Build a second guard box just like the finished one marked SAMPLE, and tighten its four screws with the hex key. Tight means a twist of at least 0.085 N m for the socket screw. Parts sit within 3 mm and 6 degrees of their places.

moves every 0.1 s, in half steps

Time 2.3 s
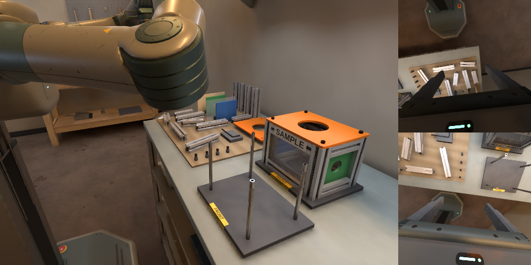C524 R478540400500600500537500407128e486510325 L444537503500600500463500593128e395491568

R497498499 L497498499
B501499497
B503498488
B505495475
B508493463
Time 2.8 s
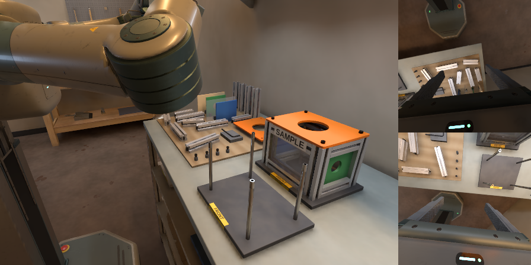C524 R479540393500600500532500405128e484510319 L450537497500600500468500595128e402491566

B511490453
B513488444
B514487436
B515486430
B515485426
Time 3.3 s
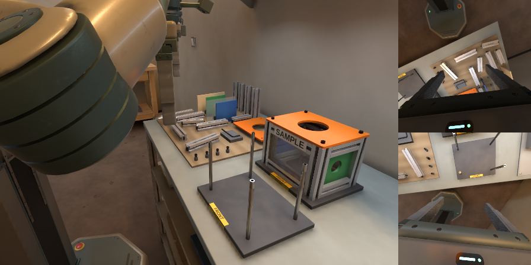C524 R480540359500600500509500400128e468510287 L476537466500600500491500600128e443491546

B516484424
B516484424
B516484427
B515486431
B513487438
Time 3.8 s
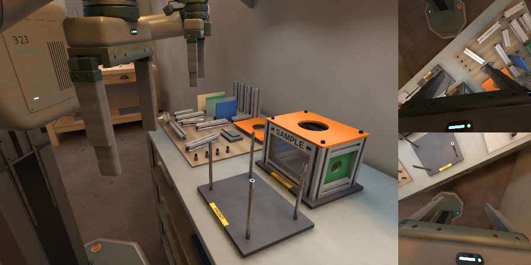C524 R470541319500600500482500402128e439510253 L496537423500600500518500598128e487491509

B511489446
B510491456
B508494466
B505496478
B502498490
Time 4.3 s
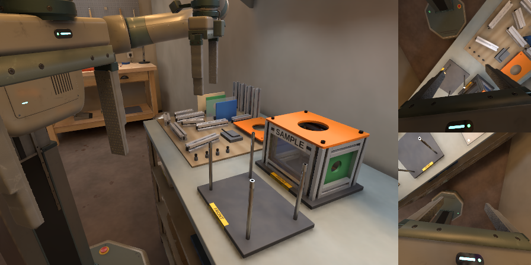C524 R462541301500600500469500405128e420510239 L502537401500600501531500595128e506491484

hold
hold
hold
hold
hold
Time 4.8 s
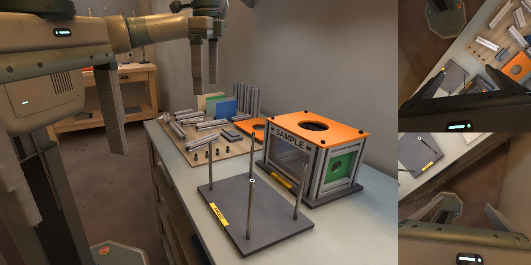C524 R462540302500600500469500405128e419510238 L501537402500600500531500595128e506491484

hold
hold
hold
hold
R498500501 L498500501
Re498498501 Le502498499
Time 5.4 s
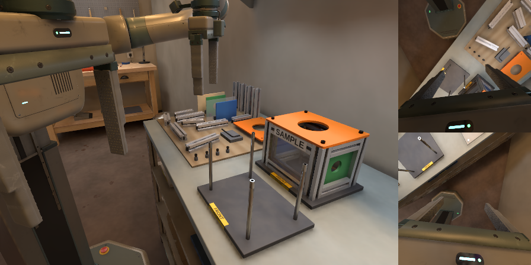C524 R462540302500600500469500405128e419510238 L501537402500600500531500595128e506491484

hold
Re493490499 Le501488502
Re492488497 Le502488504
Re490482498 Le502484504
Re490484498 Le502484504
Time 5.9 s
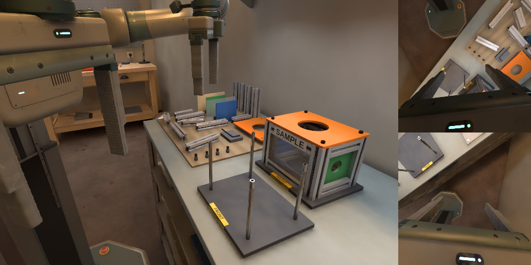C524 R462541302500600500469500405128e418507238 L501537402500600500531500595128e507488484

Re490484498 L498500501e501484502
Re491486500 Le501486502
Re491484500 Le501484502
Re489482500 Le501484502
Re489480500 Le499482503
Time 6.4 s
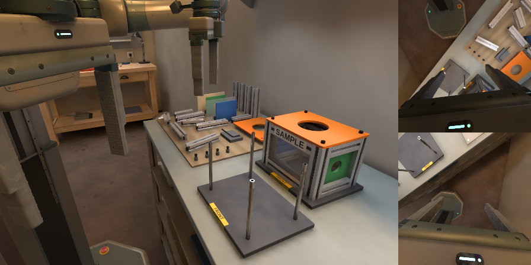C524 R462541302500600500469500405128e415503238 L502537402500600500531500595128e507484485

Re489478500 Le499480503
Re489480500 L496498502e499480503
Re492484501 Le498486501
R498496501 L498496501
Re498494501 Le500496500
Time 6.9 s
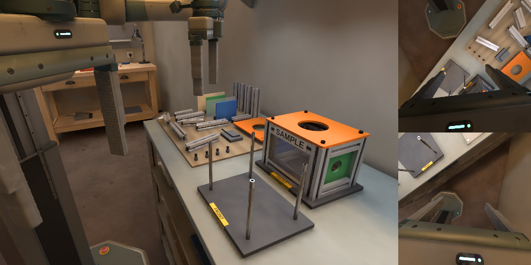C524 R462541302500600500469500405128e413499238 L501537402500600500531500595128e506480486

hold
hold
hold
R494498483500500500460e482484489 L509488520500496500460
R491498467500500500460e463466477 L522480545500490500460
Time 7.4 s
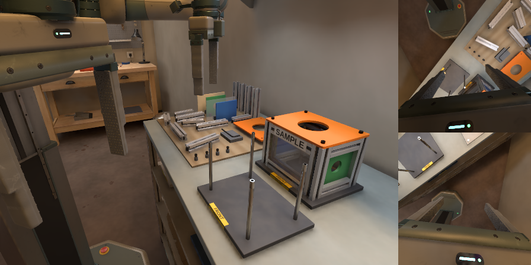C524 R462541301500600500469500405116e412498237 L502537403500600500531500595128e506480487

R490496454500500500460e453458473 L541482580500474500460
R489496457500500500460e457462478 L552492606500458500500
R491496471499500498460e469474485 L561502620500442500500
R496496486499500498472e486486493 L564508622500432500460
R499498498e500492500 L564514622502426499460
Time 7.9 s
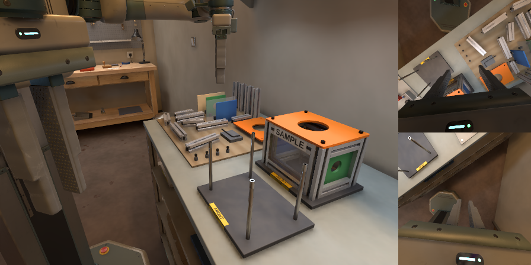C524 R460540293500600500469500405020e403491232 L514536424499600500498500600073e495479507

Re503500501 L565518620502424499473
L562522619502424499500
L560524618501424497500
L560526618501424497500
L561528620501424497500
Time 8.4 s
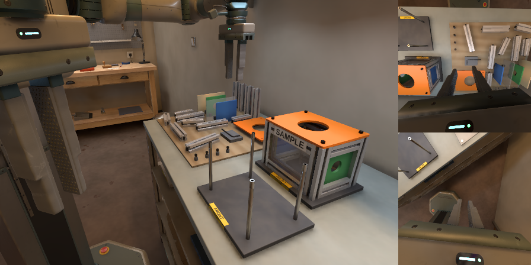C524 R460540293500600500469500405020e403490232 L528541451499600500443500582046e482480523

L563526621502424499500
L563524621502424499500
L564522618502424499500
L562522617501424497500
L562524617501424497500e489500509
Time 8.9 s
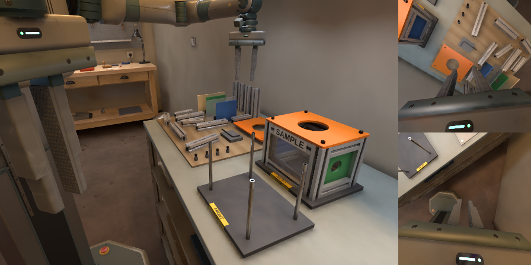C524 R460540293500600500469500405020e403490232 L541546475499600500409499541046e475482529

L562524617501424497500e495498504
L562528617502424499500
L562532617502424499500
L562534613501432497500
L561536606503442497500
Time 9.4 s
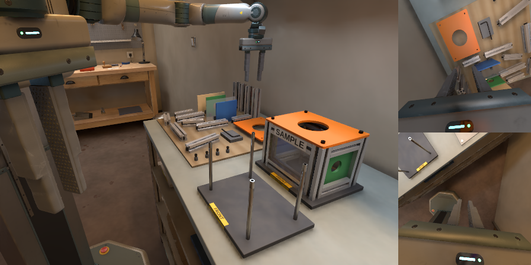C524 R460540293500600500469500405020e403490232 L555553501499600499401498484046e475483529

L550534587503460497500
L538532564504476498500
L522520534
hold
hold
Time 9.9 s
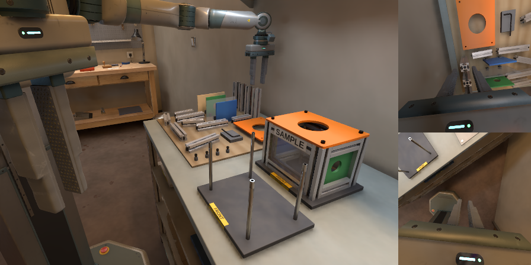C524 R461540293500600500469500405020e403490232 L564560517499600500408499460046e480485525

L499496498
hold
hold
hold
L497498497
R495498498
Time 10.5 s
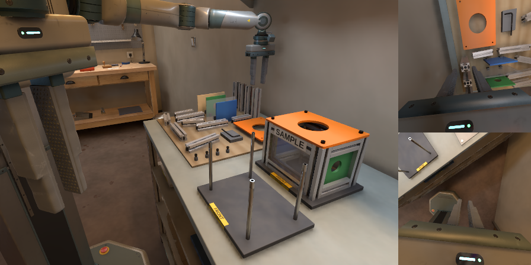C524 R460540293500600500469500405020e403490232 L565560517500600500408500460046e480485525

hold
hold
hold
hold
L498510495
L499526492497500499500
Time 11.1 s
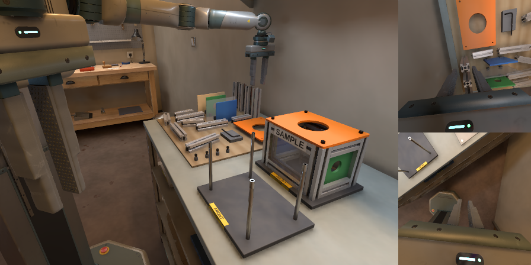C524 R460540293500600500469500405020e403490232 L565562517500600500408500460046e480485525

L497542493
L496554495
L494566496
L495574498
L496566500
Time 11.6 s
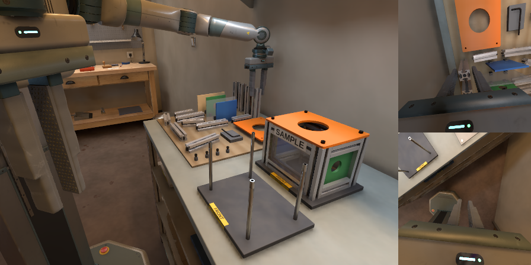C524 R460540293500600500469500405020e403490232 L564576516500600499408499460046e480490523

L497552499
L497534499
L497520497
L497510497
hold
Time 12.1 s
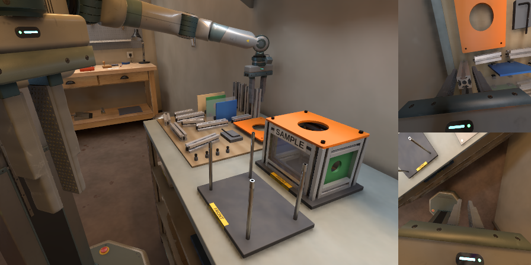C524 R460540293500600500469500405020e403490232 L564583516500600499408500460046e481494522

hold
L497496499502500499472
hold
hold
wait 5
L495494498
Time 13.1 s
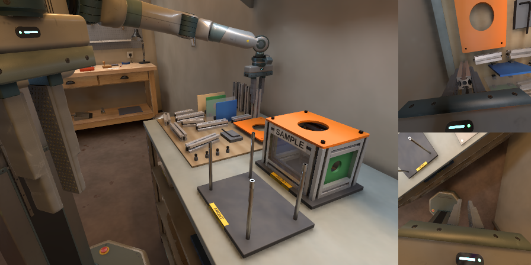C524 R460540293500600500469500405020e403490232 L564583516500600500408500460030e481494522

L495492498
hold
hold
hold
L495470498
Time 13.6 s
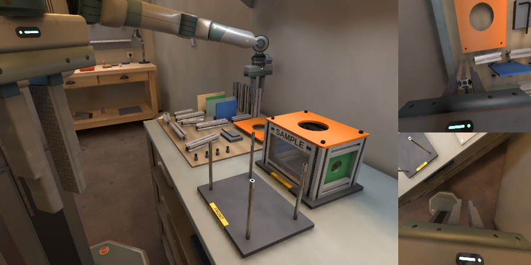C524 R460540293500600500469500405020e403490232 L564582516501600500408500460030e481494522

L497442497
L494404496
L492382488
L487380466500494500500e494456511
L482396436498490501500e498464505
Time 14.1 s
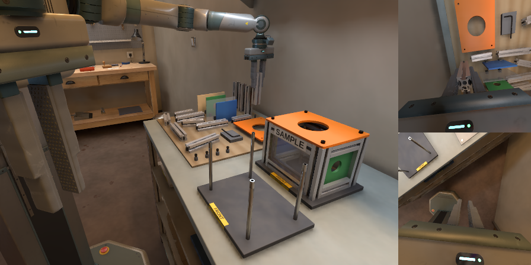C524 R460540293500600500469500405020e403490232 L563561512501600500409501459030e478486526

L477416410498482501500e506470499
L475430391498476501500
L471444382501470502500
L468452376501468502500
L467458372498466501500
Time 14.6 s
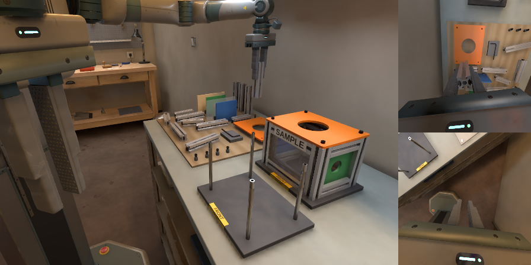C524 R460540293500600500469500405020e403490232 L558548488500600501419501441030e480482525

L465462369498466501500
L465466369498466501500
L467468368498466501500
L466472371498466501500
L466474371500466500500e546494446
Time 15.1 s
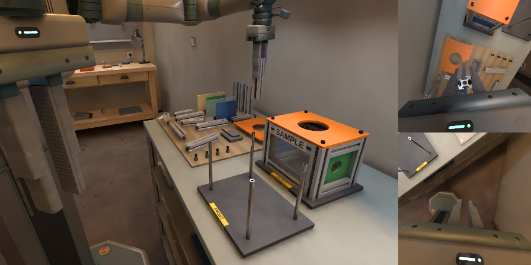C524 R460540293500600500469500405020e403490232 L551541459500600500437500422030e487481518

L467476372500466500500e551490438
L468476372500466500500
L466480371498466501500
L465482369498466501500
L464484371498464501500
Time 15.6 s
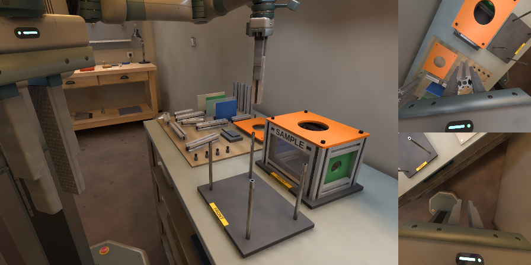C524 R460540293500600500469500405020e403490232 L544537431500600500460500408030e497480504

L466484371500464500500
L466486371500466500500
L465488369500466500500
L464490371498466501500
L467492372498466501500
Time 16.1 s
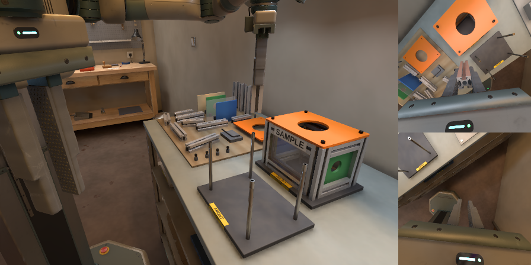C524 R460540293500600500469500405020e403490232 L537535402500600500486500401030e507480483

L467492374498466501500e531496389
Re503498501 L467494374500466500500e526492387
L465494373499466498500
L464496371499466498500
L466494371499466498500
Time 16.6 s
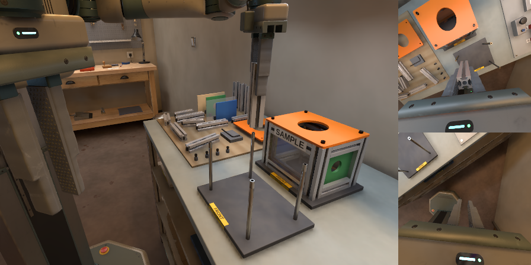C524 R460540293500600500469500405020e403490232 L530534373500600500512500401030e513479458

L468498370500466500500
L466502371498468501500
L467508372497468499500
L468512376497474499500
L471516382499480498500
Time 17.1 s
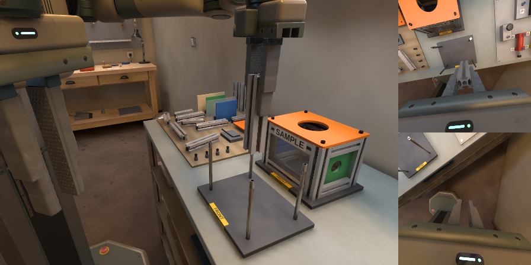C524 R460540292500600500469500405020e403490232 L523536344499600500535500406030e512479431

L474520404499488498500
L479526430499492498500
L488518464
L494508487
L500500500
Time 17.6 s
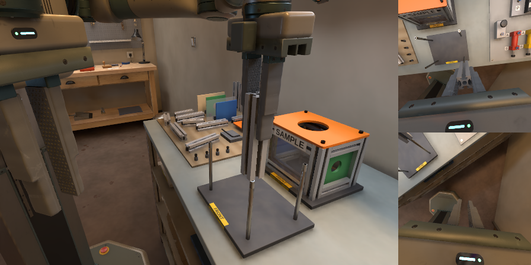C524 R460540292500600500469500405020e403490232 L520540331500600500540500408030e509480416

hold
hold
hold
hold
L498498505
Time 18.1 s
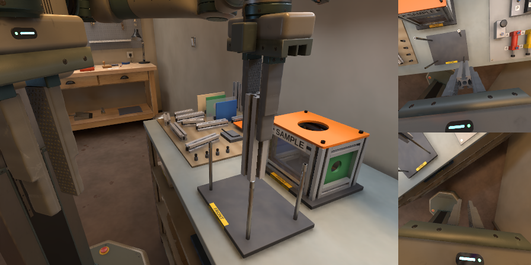C524 R460540292500600500469500405020e403490232 L520540331500600500540500408030e509481416

L499498507
hold
L498498505
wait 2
L498500505
L498502505
